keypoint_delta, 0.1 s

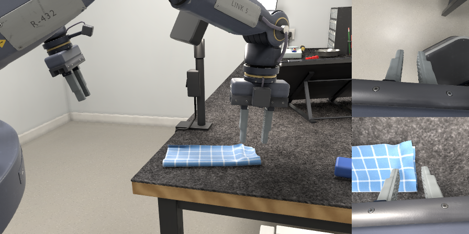R 153 253 652, -8 100 1, 99 8 -8, 34. L -254 184 837, 30 95 7, -12 11 -99, 21. Camera 297, -1 30 96, 100 5 0

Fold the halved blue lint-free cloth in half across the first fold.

R500516500 L500500500499500496501500504
